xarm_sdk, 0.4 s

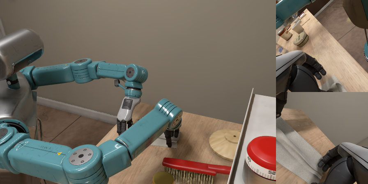R 653 -246 28, 5 5 -100, 61 79 7, 39, tips 15 20 124, 21 74 125, 4 74 125. L 514 -144 29, 4 6 -100, 62 78 7, 40, tips 15 -20 125, 21 -74 125, 4 -74 126. Camera 330 -940 642, 25 84 -48, 95 -31 -5
right.set_servo_cartesian([653.0, -246.3, 28.4, 176.0, 0.3, 142.1])
right.set_gripper_position(347)
right.move_thumb(15.3, 19.8, 124.1)
right.move_index(21.2, 74.0, 125.5)
right.move_middle(4.1, 74.0, 125.3)
left.set_servo_cartesian([513.7, -143.9, 28.8, 176.0, -0.1, 141.8])
left.set_gripper_position(351)
left.move_thumb(15.1, -19.6, 124.6)
left.move_index(21.1, -74.1, 125.4)
left.move_middle(4.0, -74.5, 125.6)

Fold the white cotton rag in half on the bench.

right.set_servo_cartesian([658.8, -234.8, 30.5, 176.9, 0.2, 142.1])
right.move_thumb(15.2, 20.0, 124.1)
right.move_index(20.9, 74.5, 125.2)
right.move_middle(4.3, 74.0, 124.8)
left.set_servo_cartesian([520.9, -134.5, 32.4, 177.7, 0.1, 141.8])
left.set_gripper_position(350)
left.move_thumb(15.1, -19.8, 124.6)
left.move_index(21.0, -74.5, 125.9)
left.move_middle(4.0, -75.1, 124.8)
